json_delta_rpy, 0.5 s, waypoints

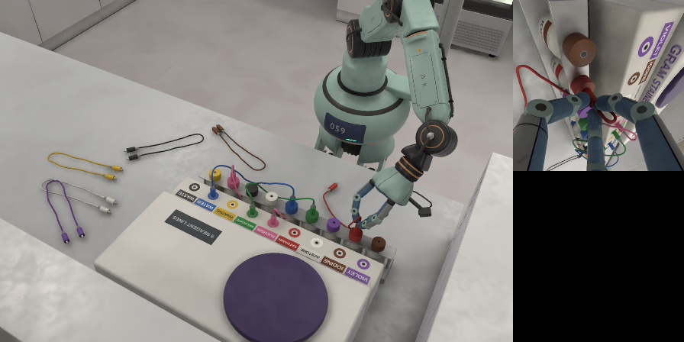R 596 236 139, 54 -36 -77, 64 -43 64, 10, tips 0 -21 147, 8 1 144, -10 0 144. Base. Camera 1360 392 1027, -62 -35 -70, -50 86 1

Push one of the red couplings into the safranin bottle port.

{"arm": {"position": {"x": -20.6, "y": 15.0, "z": 29.5}, "rotation": {"roll": 0.8, "pitch": 11.8, "yaw": 3.7}, "grip": 0.19, "thumb": {"thumb_x": 0.0, "thumb_y": 0.3, "thumb_z": -0.1}, "index": {"index_x": 9.9, "index_y": 9.9, "index_z": 2.7}, "middle": {"middle_x": -8.3, "middle_y": 10.8, "middle_z": 2.7}}, "base": {"forward": -0.2, "left": 0.2, "turn_left": 0.0}}
